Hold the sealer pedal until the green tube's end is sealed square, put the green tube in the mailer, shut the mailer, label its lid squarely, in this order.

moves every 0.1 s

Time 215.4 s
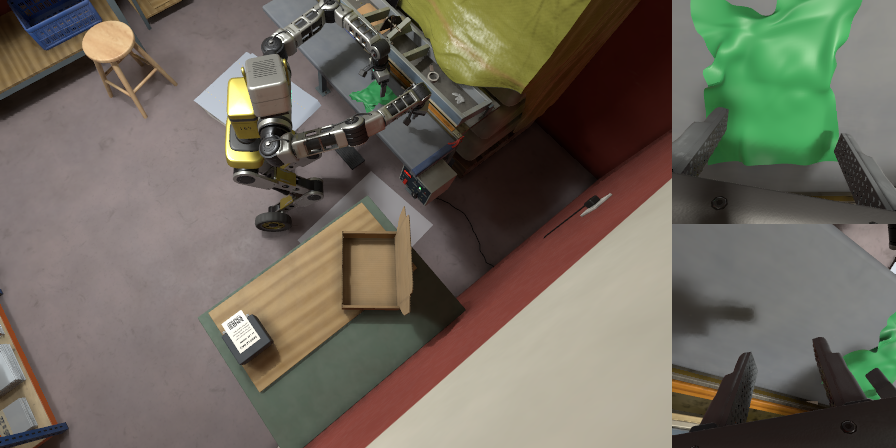C571 R572849490495597524403490520050e516792437 L546861535505600497467505594093e495807590

R498500503499517506500 L497498503500508499497
R497500503499517506500 L497498502500508499500
R497500504499518505500 L496498503499508498497
R497499503499518505500 L496499503499508498500
R496499503499517506500 L496499502500508499497
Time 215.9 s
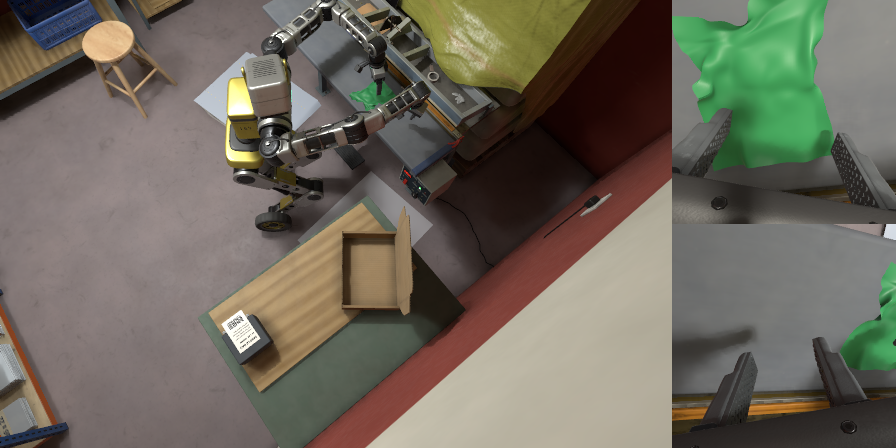C571 R571848492493597524414482548050e515792438 L544860537507600495480506598087e492808593

R496500503499517506500 L497498502500508499500
R496500503499518505500 L496497502499508498497
R496499503499518505500 L496497502499508498500
R497499503499518505500 L496498502500508499500
R496500505499517505500 L496498502500508499500
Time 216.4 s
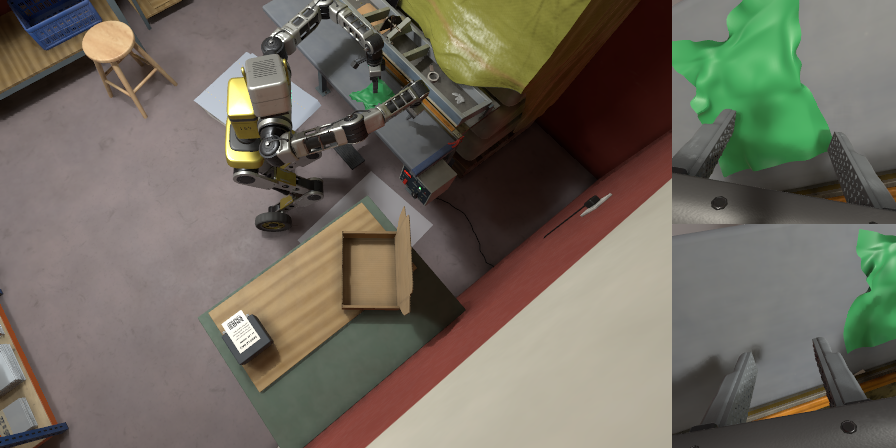C571 R569848494491596525439475575050e515791438 L542859538509599493497507600081e489808595

R495501507498517505500 L497498502499508498495
R495502508497518505500 L497498502499508498500
R496502508497518505500 L496499503500508499497
R496502508497517504500 L496498502500508499500
R496502508497517504500 L497498502499508498497e495498504
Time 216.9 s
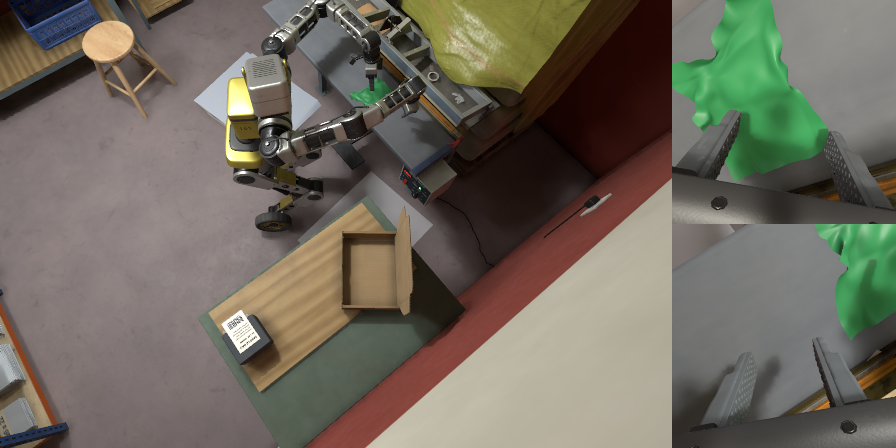C571 R567849498491597523469475592050e514790441 L540857539511599491512508599070e487808598

R495502509497518505500 L497497503499508498500
R495502509497518505500 L497498503500508498497
R495502508497517505500 L496498503500508499500
R494501508497517504500 L496498502499509499497
R493502508497518504500e499503502 L496498502499509499500
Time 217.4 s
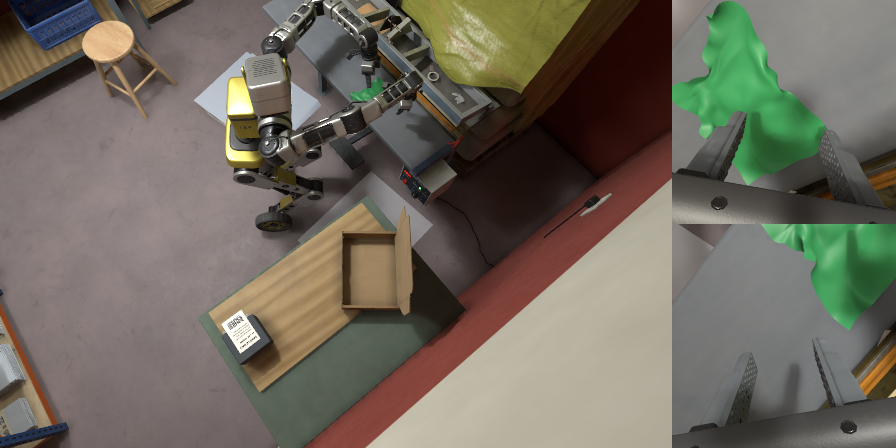C571 R564850502490597521503479598050e513789445 L538856540512598487528509596064e483808600

R493502508498518505500 L497498502500508498497
R495502507498518505500 L497497503500508498500e494497504
R495501508497517505500 L497497503499508498500
R494502509497517505500 L496498502499508499500
R495503508497518505500e500505506 L496499502500508499495
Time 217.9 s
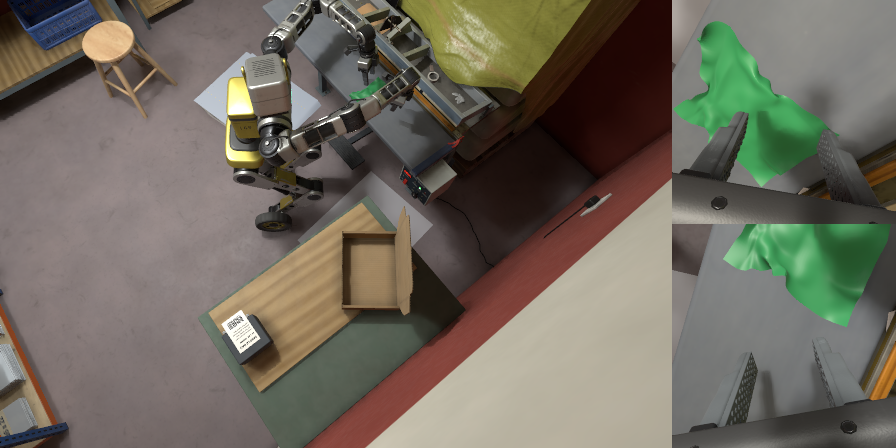C571 R561851507488597520536486592050e513791449 L536855542513598485543508590056e480808603

R495501508497518504500 L497498502500508498500
R495501508497518504500 L497498502499508498497
R495501509497517504500 L497499502499508499500
R495502508497517505500 L497499502500508499500
R495502507498515504500e501507504 L498498502500507499500
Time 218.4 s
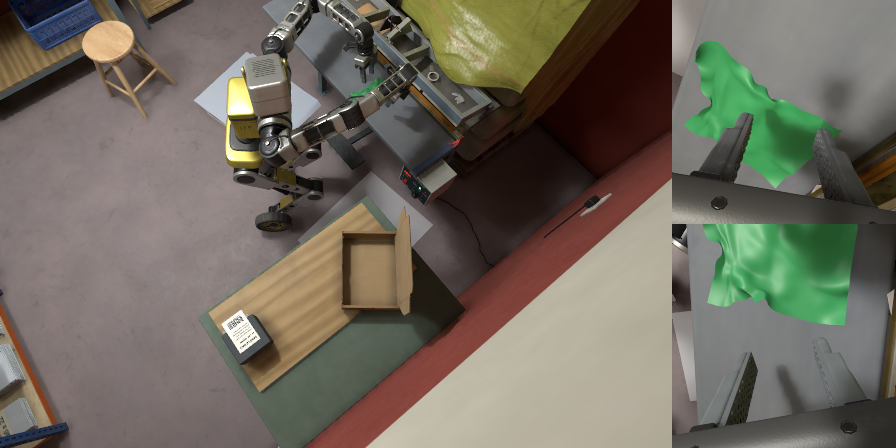C571 R558852511486597519565495576050e512792452 L535854543513597482556507583053e478808604

R496501506498513503500 L498498501500506499497
R497501505499510503500 L498498501500504499500
R497500504499506502500 L498499501499503499500
R498501502499503501500
hold
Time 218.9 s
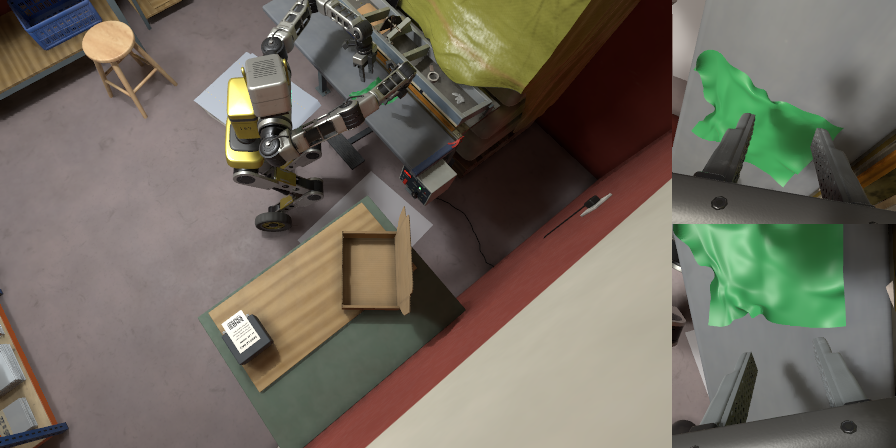C571 R556852513485597519575499567050e512794454 L534853543514597480561507579050e476809605

hold
hold
R497508508502500501503 L506508497501500497503
R493517516503500503496 L511515493501499495495
R492521520503499504500 L513519491501499494500
R492521519502499503500 L512519492500499493500
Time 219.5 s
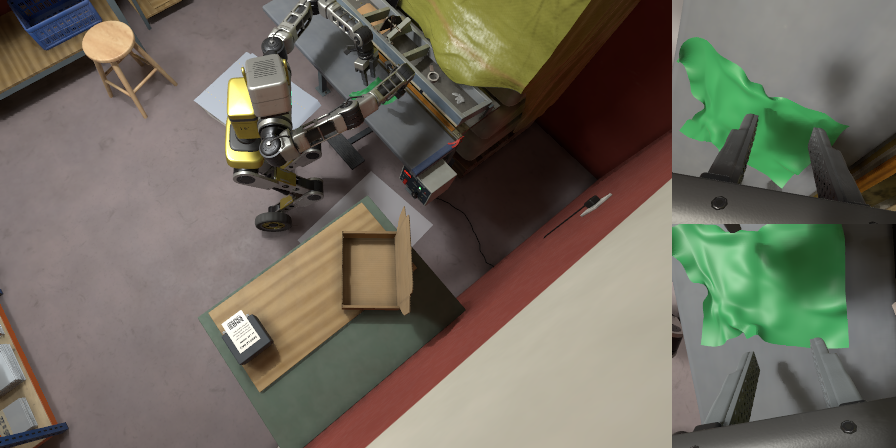C571 R555857517482596521575499567046e512799457 L537858541518597481560504580045e478811604

R492523515502500502500 L509519494500500495500
R494523509501500501500 L506519497500500498500e503503498
R496515504 L503512498
R499505502 L501504500500500499500
R500501500500500500497
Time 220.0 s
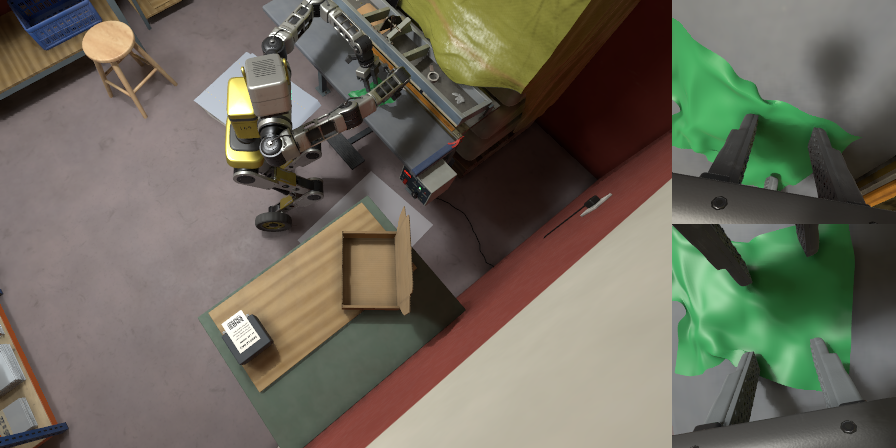C571 R552866523480595523574500567046e511804461 L541866539524595482560500580045e480812603

hold
hold
hold
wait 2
R500501500500500500505
R500503500
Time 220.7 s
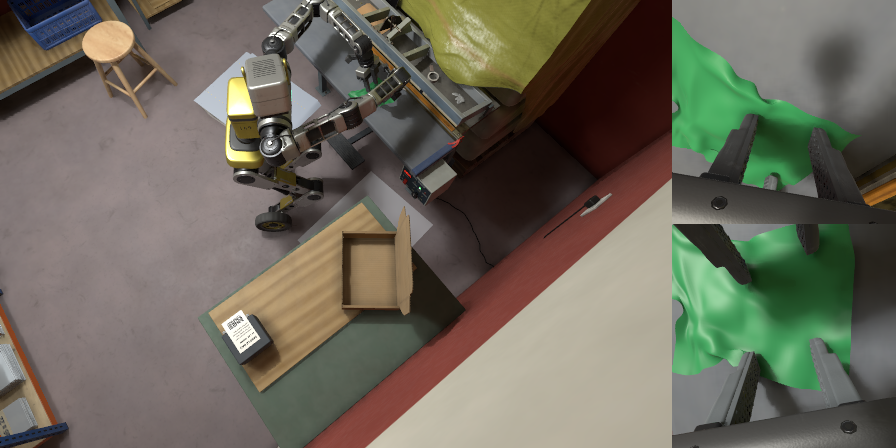C571 R552867523480595523574500567048e511805461 L541866539524595482560500580045e479812603

R500504500
R500504500500500500496
hold
hold
hold
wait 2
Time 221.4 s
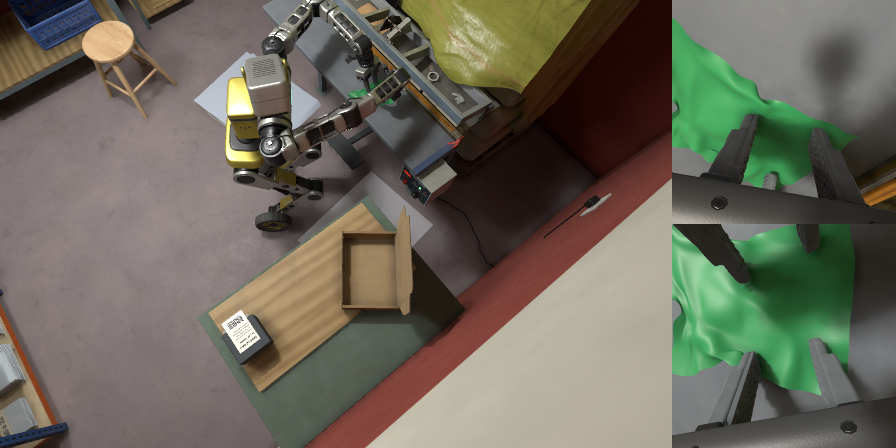C571 R552867523479595523574500567044e511805461 L541866539525595482560500580045e479812603

R500504500500500500504 L500502500
L500504500
R500505500 L500504500
R500504500500500500496 L500504500
L500504500
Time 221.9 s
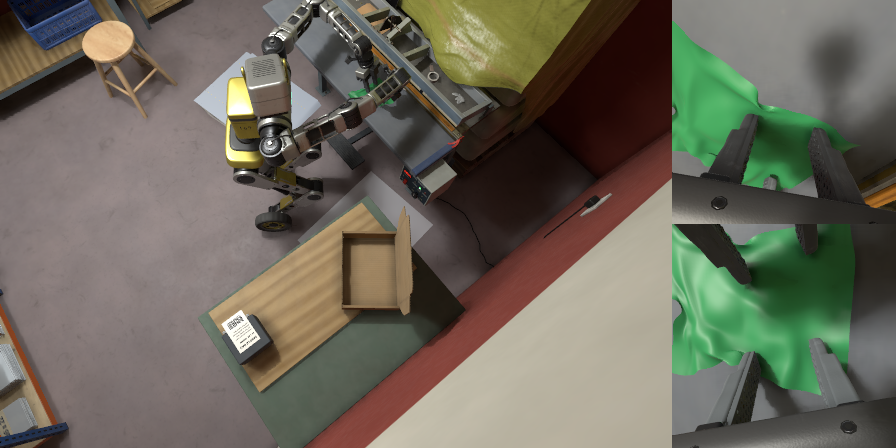C571 R552867523479595523574500567044e511805461 L540867539525595482560500580045e479813603

L500505500
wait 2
R500504501 L500506500
R500505501500500500494 L500506500500500501490
L500506500500500501490
R501505501500500500494 L500506500500500501490
L500506500500500501497
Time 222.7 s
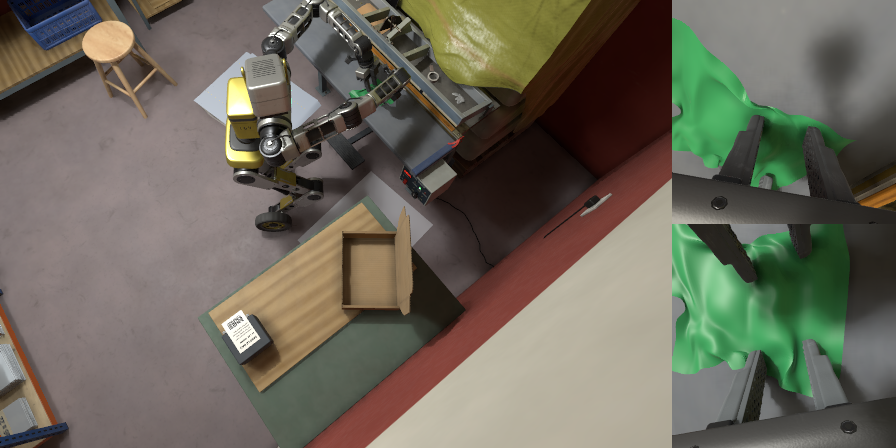C571 R552867523479595523574500567033e511805461 L541867539525595481560500580030e479813603

hold
hold
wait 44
R500505501500500500494 L500506500500500501490
hold
R500505501500500500494
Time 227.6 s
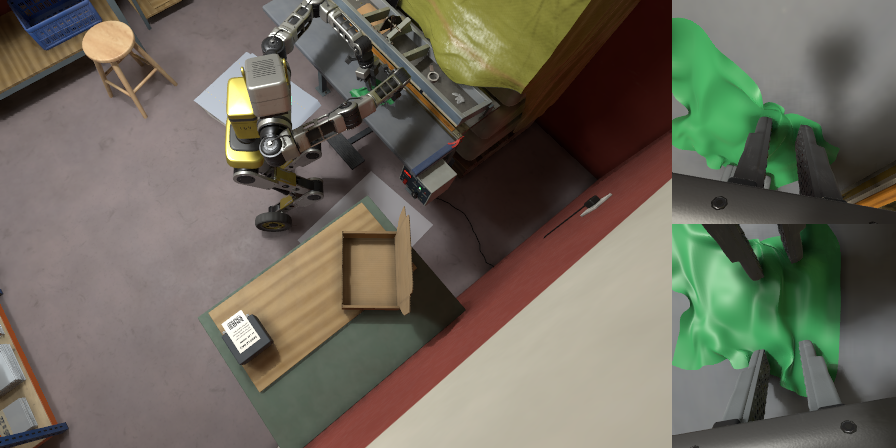C571 R552867523479595523574500567027e511805461 L541867539524595481560500580022e479813603

hold
R500505500500500500497
hold
R501505500499499500494 L500506501500500501490
hold
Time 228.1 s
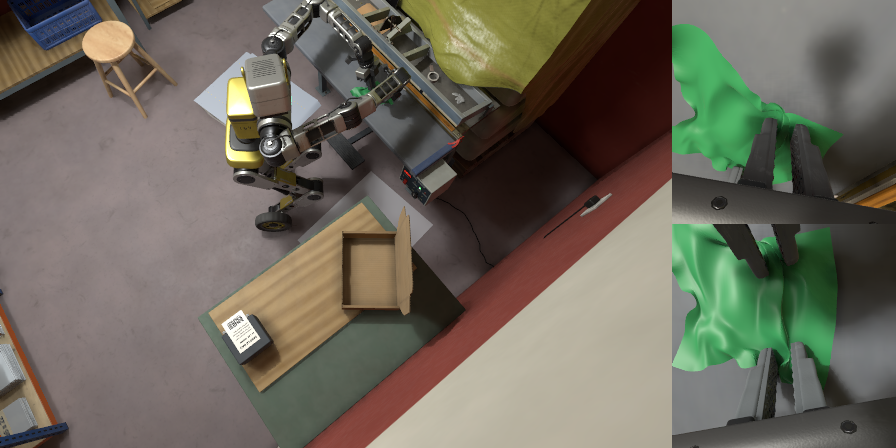C571 R552867523479595523574500567014e511806461 L541867539524595481560500580012e479813603

R500505500500500500496 L500506501501499501496
hold
R500505500500500501497 L499506500500500500495
L499506501500500500495
R500504500499500500497 L499506501500500501500
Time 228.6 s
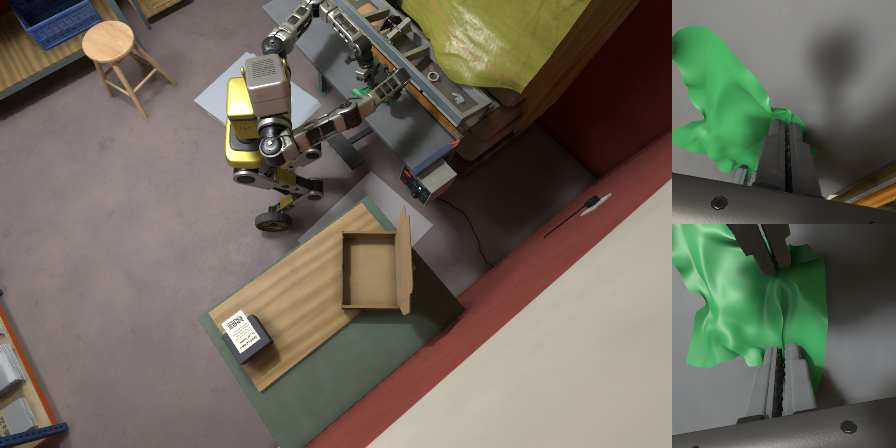C571 R552867523479595523574500567005e511806461 L541867539525595481560500580002e479813603

hold
hold
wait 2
R500504500500500500504
hold
hold
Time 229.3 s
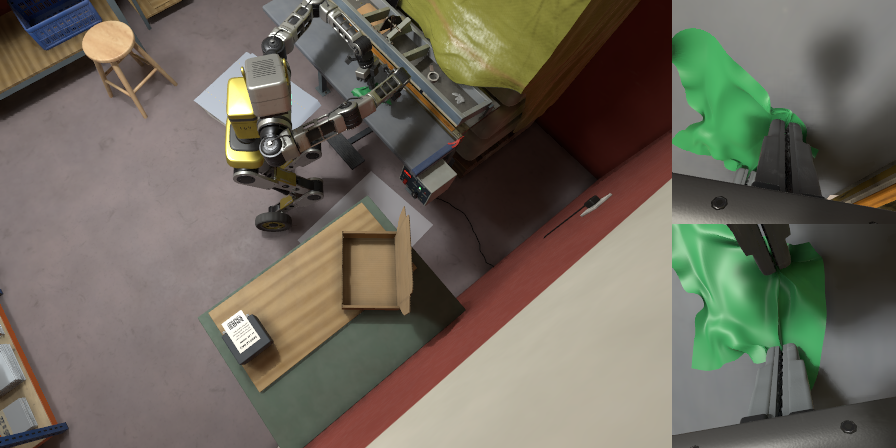C571 R552867523480595523574499567002e511805461 L541867539525595481560500580002e479813603

hold
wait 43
R501502500501500499500 L501504502502500499500
R501498501502500497500 L502501503504500497500
R503493502504500494500 L503496503505500495500
R504489503506500492500 L504490503506500493500
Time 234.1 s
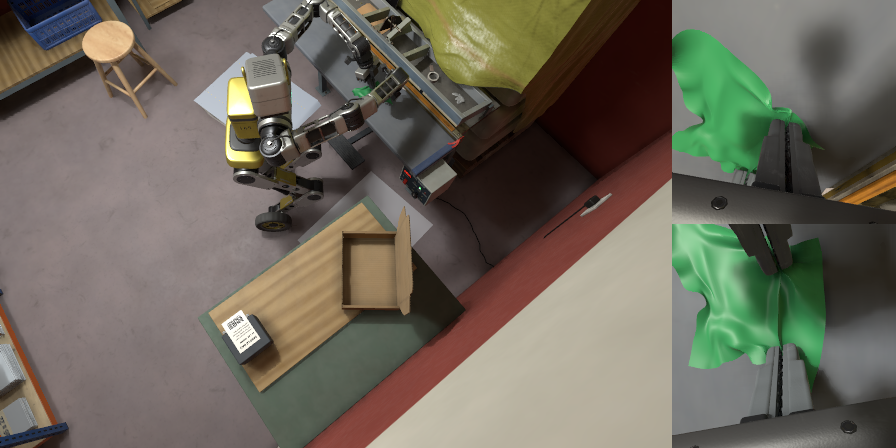C571 R552866524484595526574494567002e513802457 L541866539529595485560494580002e479813603

R506490504507500491500 L506489504507500491500
R508494506508500491500 L508492506508500491500
R509496507508500490500 L509496508508500490500
R510497507508500490500 L510497508508500490500
R511497508508500490500 L510498508508500490500
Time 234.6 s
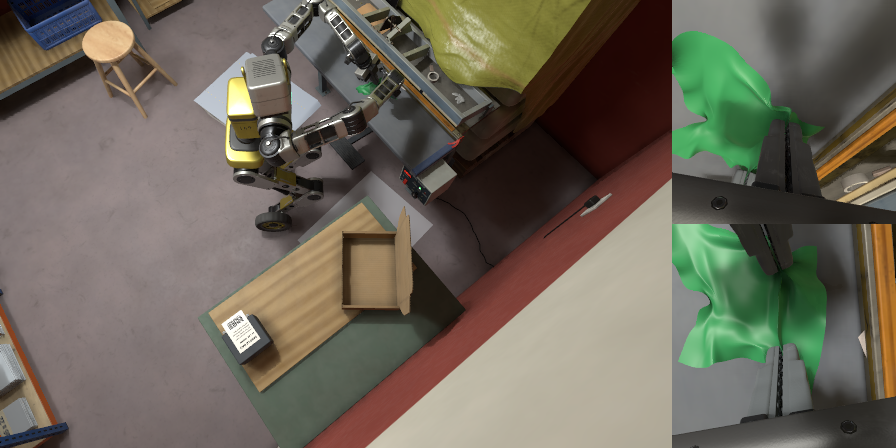C571 R557862527502591541570470564002e514795449 L546862543547588499556471577002e480811603

R511497508508500490500 L510497508508500489500
R511496507508500489500 L510497508508500489500
R511496507508500489500 L510497508508500490500
R511497507508500490500 L510497507508500490500
R511497507508500490500 L510497507508500490500
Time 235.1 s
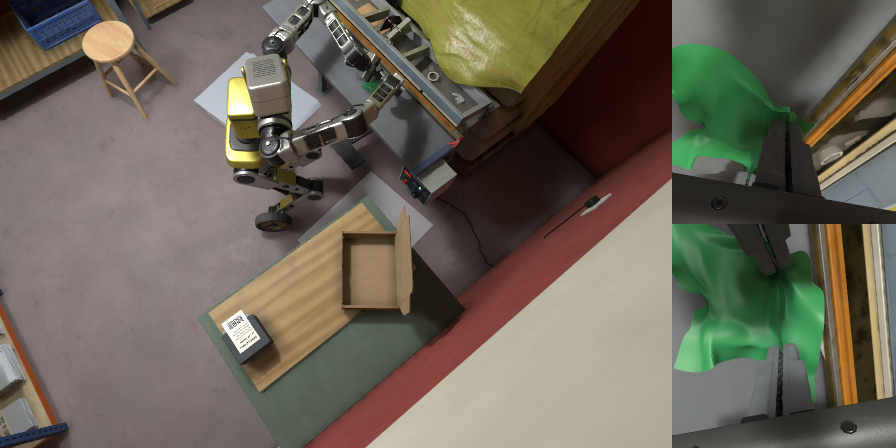C571 R563860531519582554562448558002e515793445 L552860547563577511549449571002e480812603

R509498507507500491500 L509498507507500491500
R507498505505500492500 L507499506506500493500
R505498504504501494500 L504499505505500494500
R503498502503500496500 L503499503503500496500
hold
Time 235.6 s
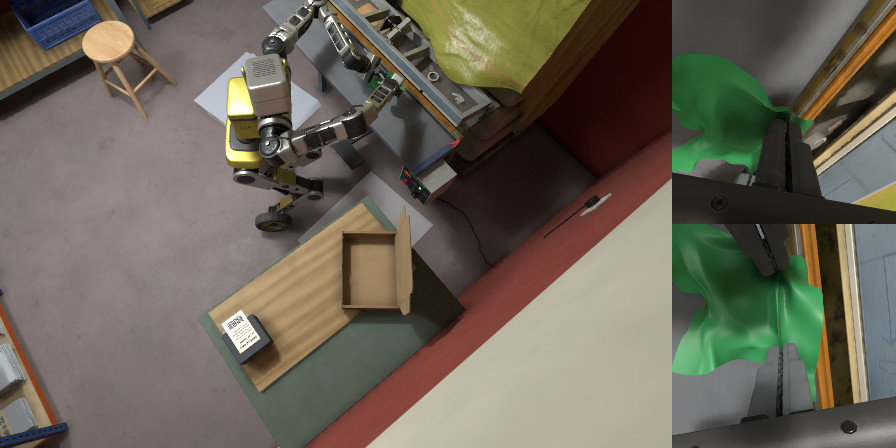C571 R566859534528575560556436554002e515792444 L555860550571568517543439566002e480813603

hold
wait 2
R501501500
R501502501 L501501501
R501502501 L502502502
R502503501 L502503502
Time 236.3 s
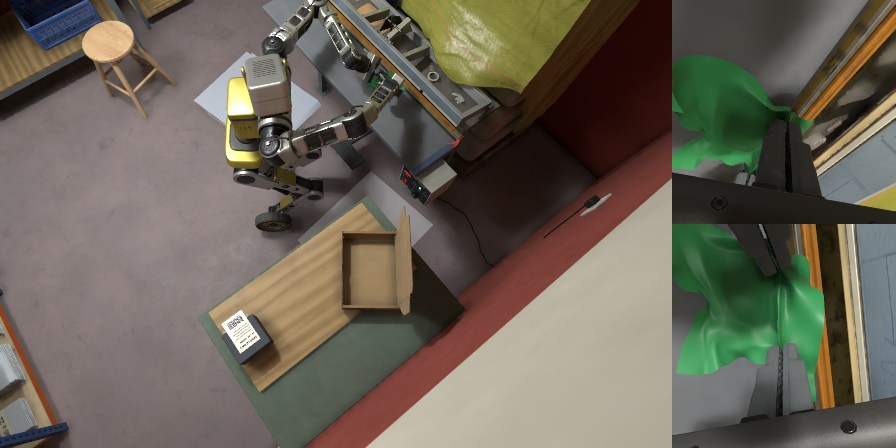C571 R566860534528575560556437554002e515793444 L555860550571568517543439566002e480813603

R502504502 L503504502
R502505503500501500500 L503504503501500499500
R502504503 L502504503
R503504503 L502504502
R503505502 L503504502
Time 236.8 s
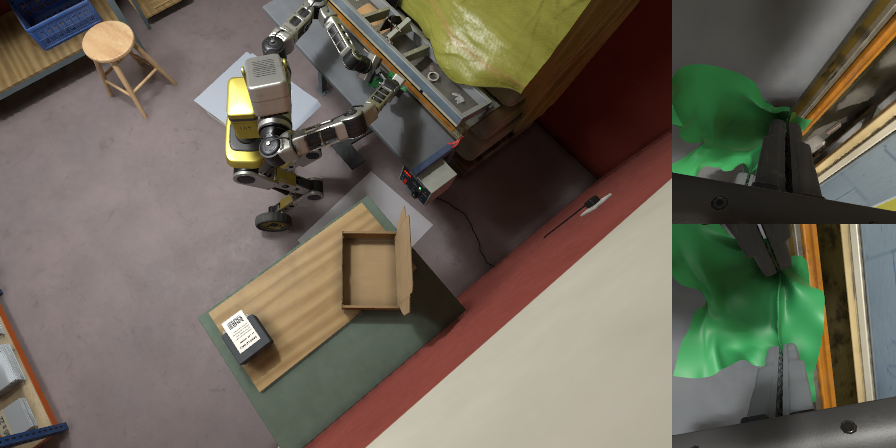C571 R567862535528575560556437553002e515795446 L556862551572567518542438566002e480814603

R503505502500500499500 L503503502
R503504502 L503503503
R504503502 L504502503
R505502503501500500500 L504501504500500499500
R506500503 L504500503
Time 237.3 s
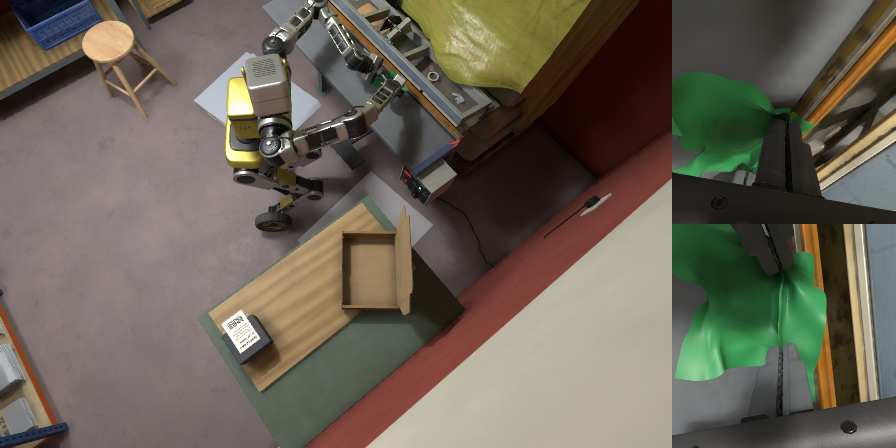C571 R569864536529575560556436553002e515799447 L558863553572567518542438566002e480815603

R505500504 L504500503
R506500504500500499500 L505499503
R506499504501500498500 L505499504501500499500
R505499504 L505499504
R505499504501500499500 L504499504501500499500
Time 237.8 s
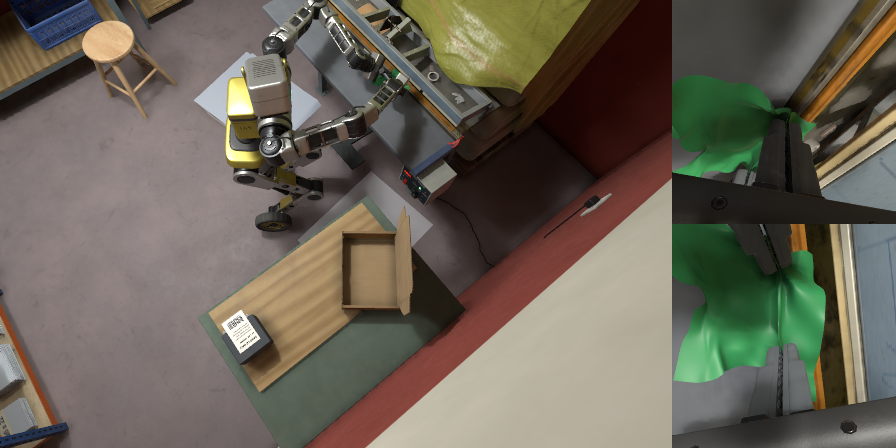C571 R572864539530573561555434552002e515802449 L561863554573566518541436565002e480815603

R505499503501500499500 L504499503501500498500
R504498502501501498500 L504499503
R503498502 L503499503501500499500
R502499502501500499500 L502498503
L502499502501499499500
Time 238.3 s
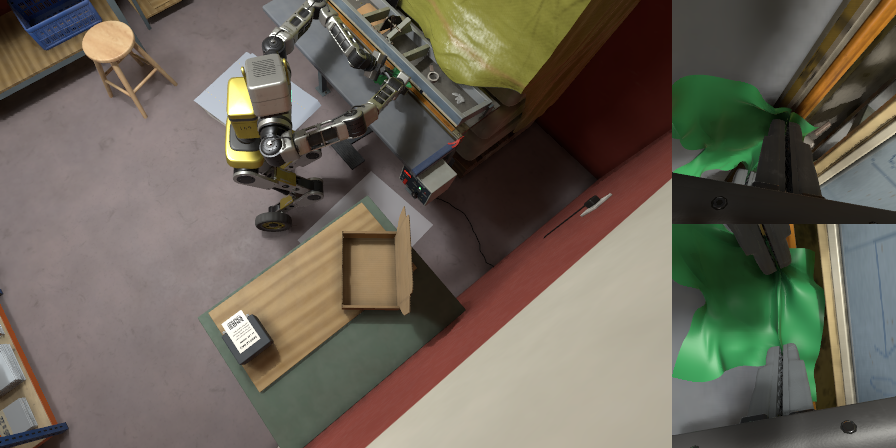C571 R574863540532572562553432551002e515803451 L563862556574564519540435564002e480815603

R501500500
L500500500500500500500
L499500500
hold
hold
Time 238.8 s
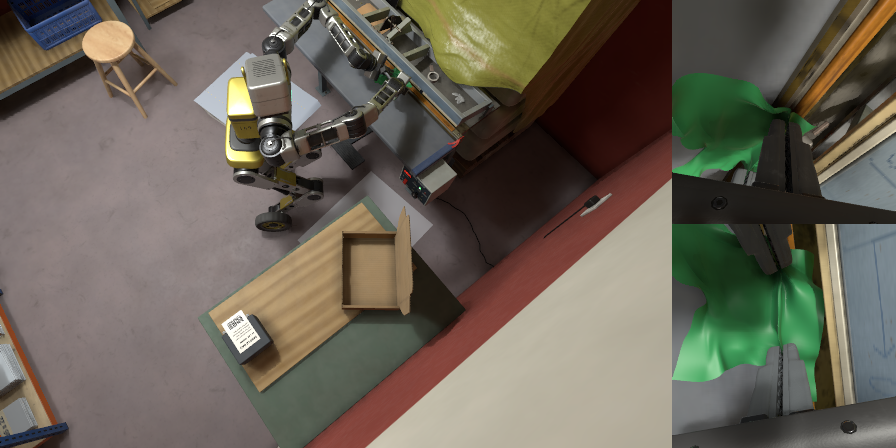C571 R574863540532571562553432551002e515803451 L563862556575564520539434564002e480815603

R499499500500500500514 L500500500500500500511
R499499499500500500511 L499500500
R499499498 L498500499
R499498498 L498499499
R499498498 L499499499
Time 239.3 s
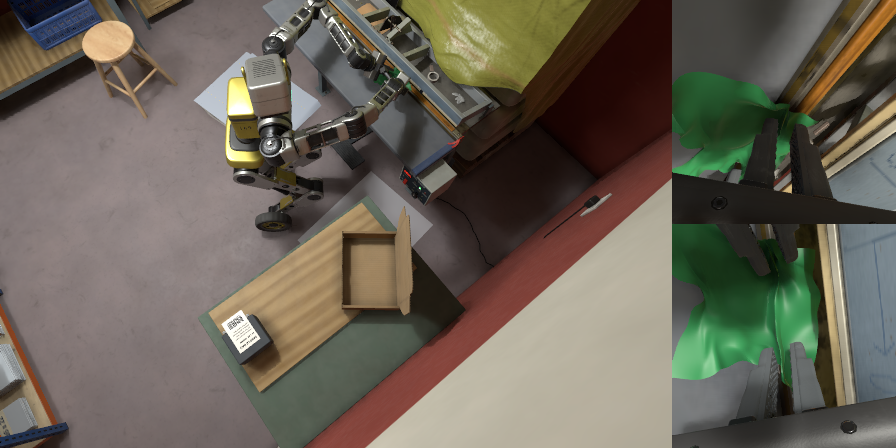C571 R574862540532571562553432551013e515802450 L562862556575564520539434564013e480815603

R499498498 L498498499
R499497497 L497496499
R498495496 L495493499
R496492493 L491491497
R495489490 L487490496
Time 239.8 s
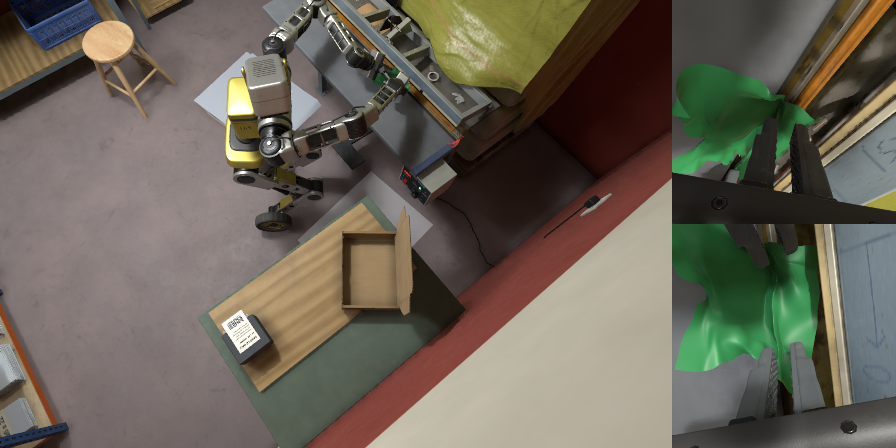C571 R572860537532571562553432551013e515799447 L560859555575564519539434564013e479814604

R494485487 L485487495
R494485488 L484487496
R496490492 L490491498
hold
R500500500 L500500500
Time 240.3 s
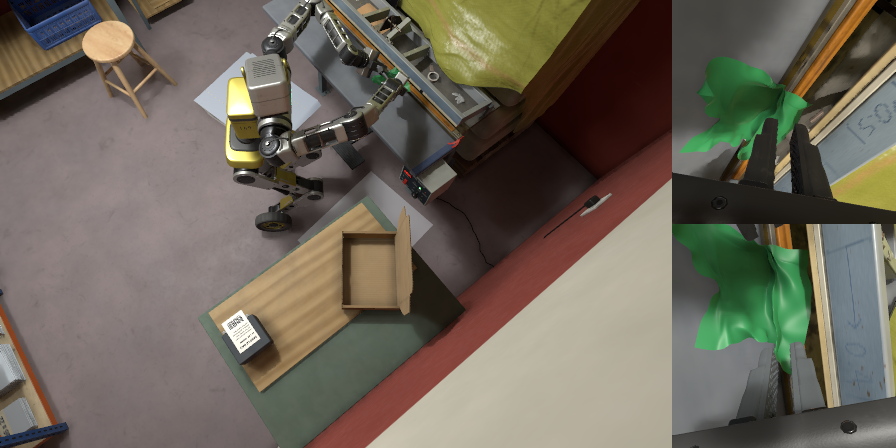C571 R570854533532571562553432550013e515792442 L554854554575564519539434564013e477812605

hold
hold
hold
R497497494 L495497502
R494492487500499499503e499491485 L489494505
R492485482498498497500 L482489506e485493507
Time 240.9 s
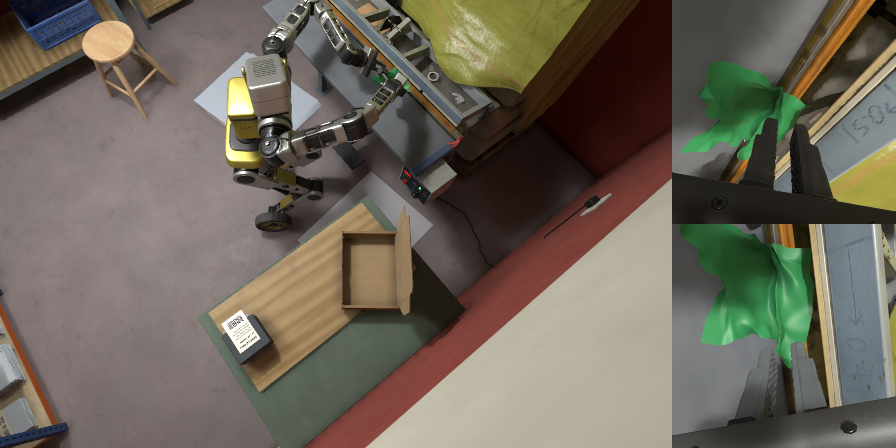C571 R569853530532571562553432551016e514790439 L552853554575564520539434564013e475812606

R491483482496496495508 L479487507499499500507
R493487487494493492500 L479487508497495500500
R495495493492491490508 L483491508494492499515
R496498497491490488500 L489495505492490499500
R496497499491490487507 L493498503491489499508
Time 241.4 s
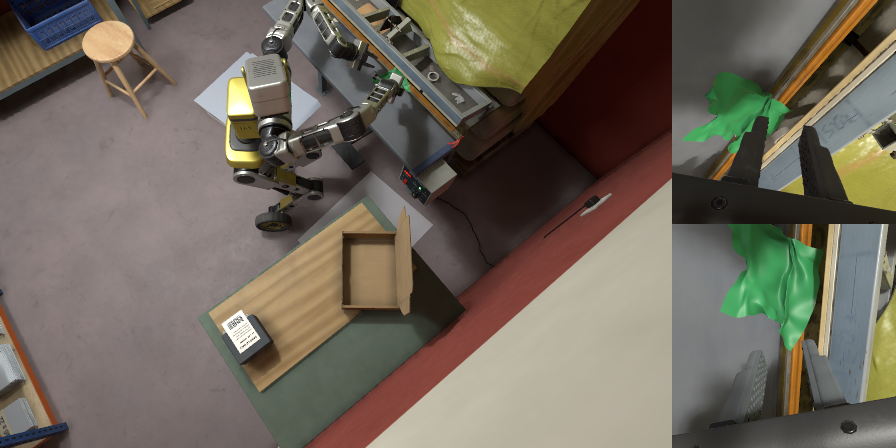C571 R566847524535573558534432565032e511781435 L542848558573564522532439573028e467810610

R496498498491491488500 L495500502491489498500
R497497498491491488508 L495500502491489498508
R497498498491490488500 L495500502491488498500
R497499498491490488507 L496500502491488498508
R497499498492490487500 L496500502491489499500
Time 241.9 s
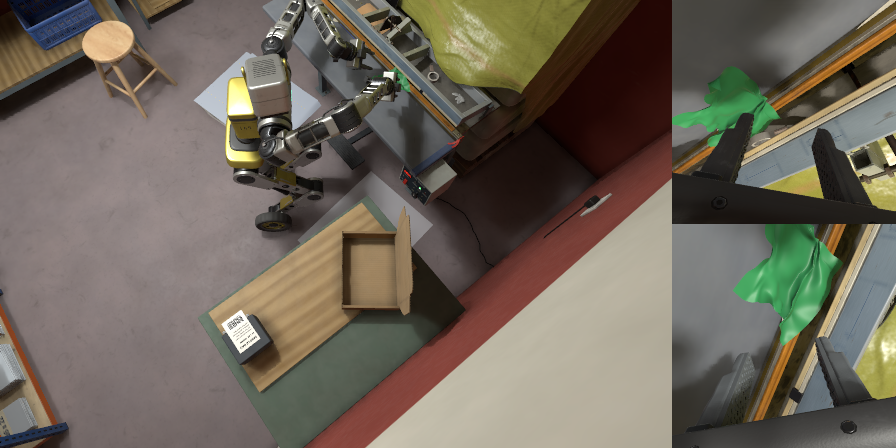C571 R564846523542574553506439579054e507774438 L540848559570566526512452587052e468811609

R496498499492490487508e490487509 L495500502491489499508
R496497498491491488500e492490506 L495500503491489498500
R496497497491491488508e493491504 L496500502491489498508
R496496498491491488500e494492503 L495500503491489498500
R497497498491490488507e495494502 L495500503491489498508
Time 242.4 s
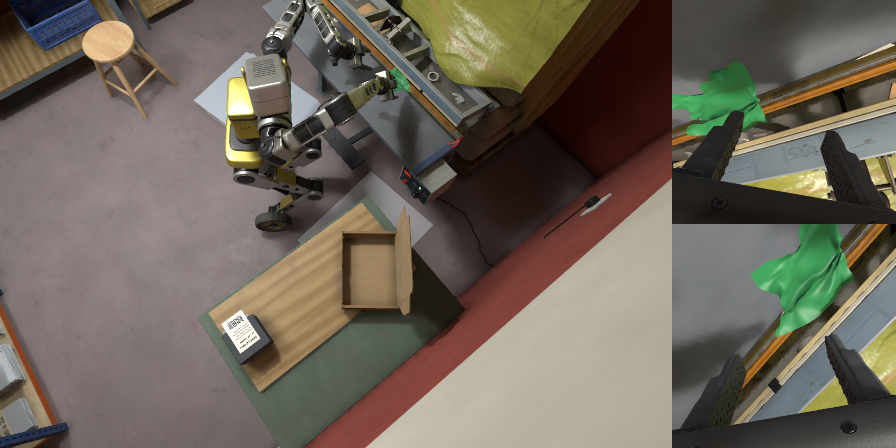C571 R562845522550571549479455587070e503768442 L537848561567569529492468594068e468811609

R497496498491490488500e497496499 L494501504491489498500
R496496498491491487508e499498496 L494501503491488499508
R496496499492491487500e501500494 L495500503491488499500
R496497499492490488507e503502493 L495500502491489498508
R497497499491490488500e504503492 L495500502491489498500
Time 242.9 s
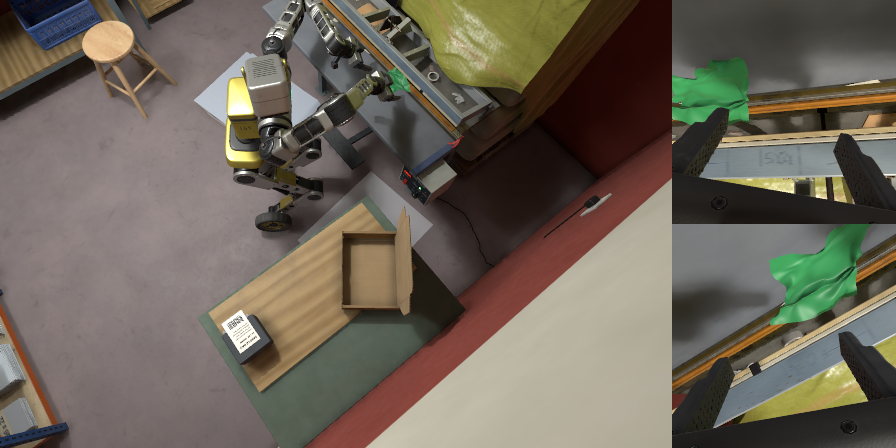C571 R560843521557567548455477586092e503767440 L534848562563572531471485595092e467811610

R497497498491491488506e504504492 L495500502491489498505
R497497499492492489500 L496500503492490498500
R497498499494493491500 L497500502493492499503
R498498499496495493500 L498500501495494500500
R499499499497497496500 L499500501497496500500
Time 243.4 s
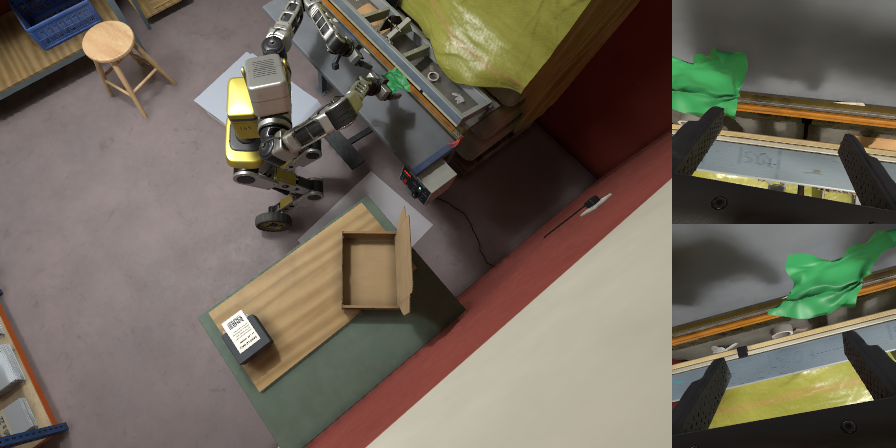C571 R558842521562562548441498580098e503768437 L532848563559574531455498589100e466811610

R500499500498498498500
R500499500499499499505
hold
R500500500500500500497
hold
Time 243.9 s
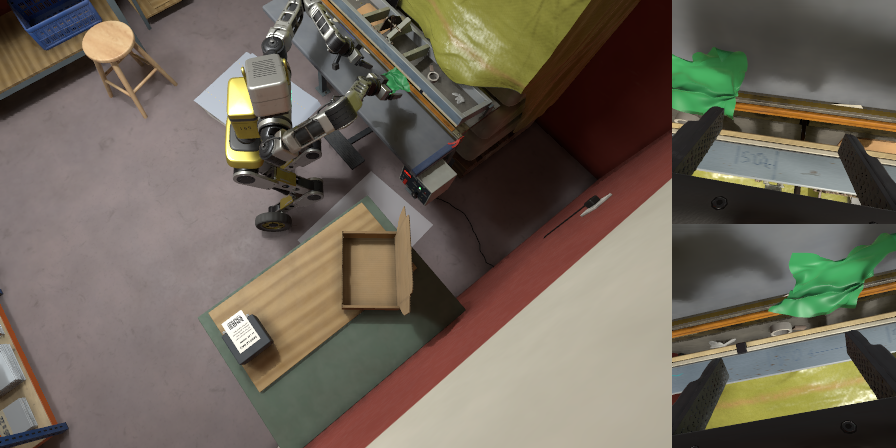C571 R558841520563561548439501579100e503768438 L532848563559575531454499589100e466811610

hold
R513509503502500497500 L511503500503497495500
R527518506505500493500 L523506500506494491500
R534522506506500492500 L528509500508492490500
R533519505506500491500e525550491 L526509500508492490500
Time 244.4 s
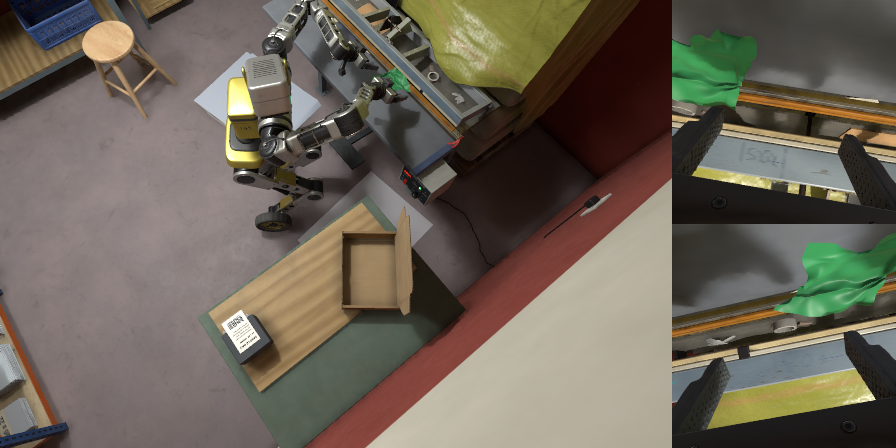C571 R566846522566555550439501579100e511780436 L538849563563568538449498586100e474814606

R533519504506500491500e522556489 L525508500507493490500
R532520502505501491500 L524507500507494490500
R520513501503500494500 L514505500505496494500
L505501500
hold
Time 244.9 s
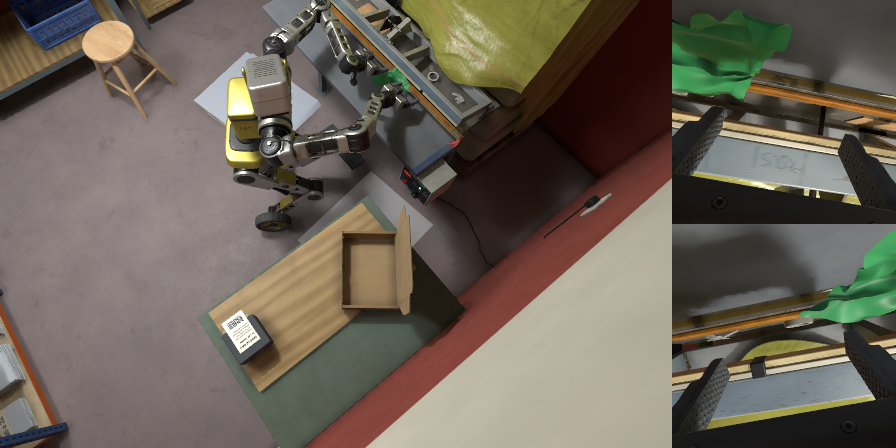C571 R579854524573542554439503579100e517799433 L549853564567553553440497580100e483817600

hold
hold
L500501501
R501500501 L501502502
R503501502 L502503502
R503502503 L503503502
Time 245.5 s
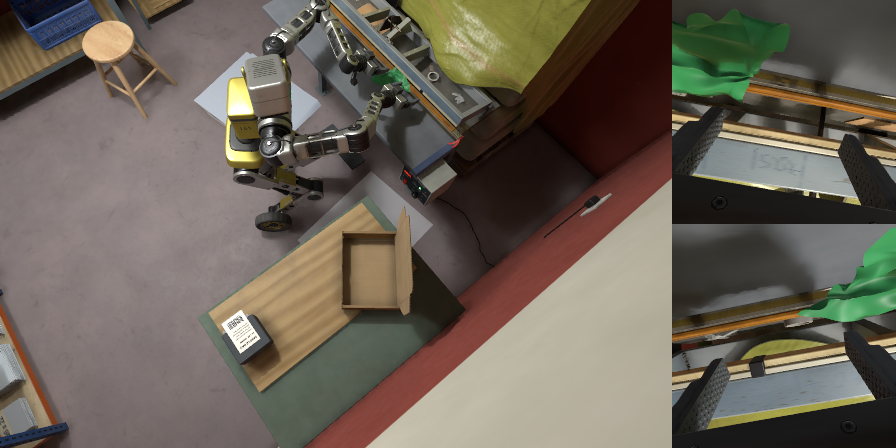C571 R580855524573542554439503579100e517799434 L549854564567553552440497580100e483817601

R504502503 L504503503
R504501503 L504503503
R504501503 L504503503
R503502503500501500500 L504504503
R503503503 L504504503
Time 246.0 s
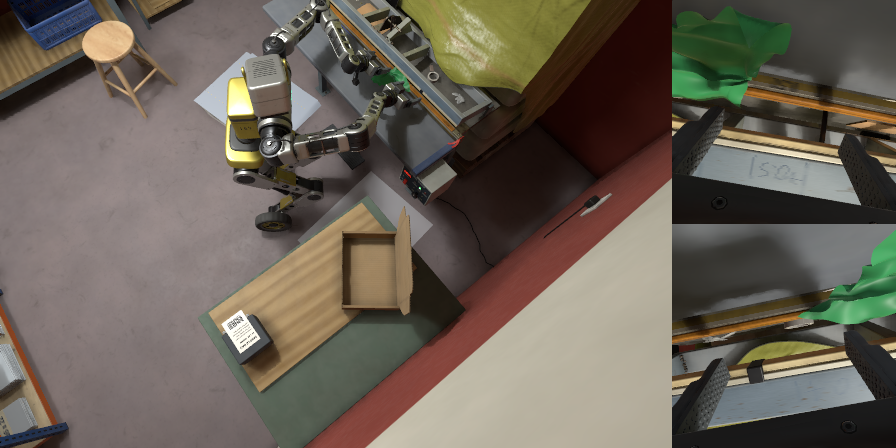C571 R582856526573542554440503580100e517800436 L552855566567553552440497580100e483818601

R504502503 L504504502
R504502502 L505503502
R504502502 L505503502
R504502502 L505503502
R504502503 L504503503
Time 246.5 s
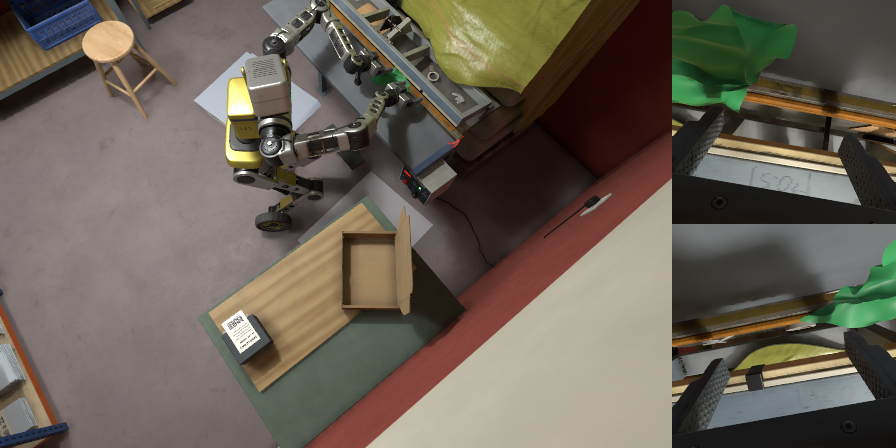C571 R584857527573542554440502580100e517802438 L554857567567553552440497580100e483818601

R504502502 L504503504
R504503502 L504503504
R504503502 L504502504
R504503503 L504502504
R504503504 L504502504
